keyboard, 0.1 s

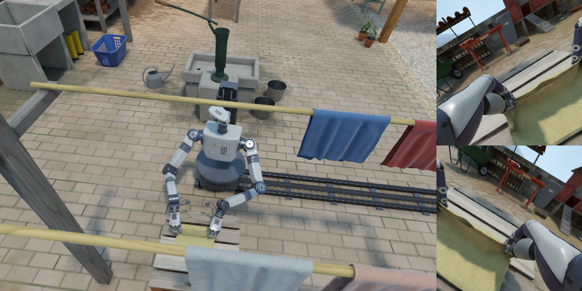R -188 1736 845, 20 94 -29, -1 -29 -96, 0, tips 15 44 125, 22 54 127, 2 49 126, -13 47 121, -28 49 109. L 17 1732 822, -26 93 -25, 20 30 93, 0, tips 16 -42 126, 22 -53 127, 4 -48 126, -13 -47 121, -28 -49 109. Base. Camera 2065, 3 72 70, 100 -4 0

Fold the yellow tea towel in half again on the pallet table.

R> f4 s5 L> a1 f4 s5 i1
